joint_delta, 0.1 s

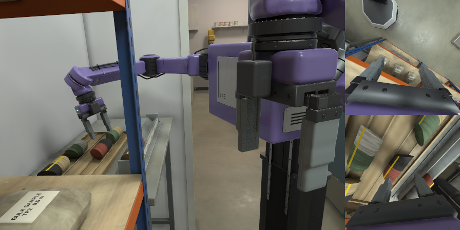R joints 91 56 86 87 -37 -118 -43, 508 -306 106, -24 10 -97, -89 -41 18, 60. L joints 134 97 77 126 0 -164 108, 329 401 270, 0 0 -100, 0 100 0, 94. Torso joints 758. Base. Camera 527 618 403, -30 -91 -27, -94 33 -5

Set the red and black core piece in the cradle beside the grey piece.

R512489472477493523595500 B500500500
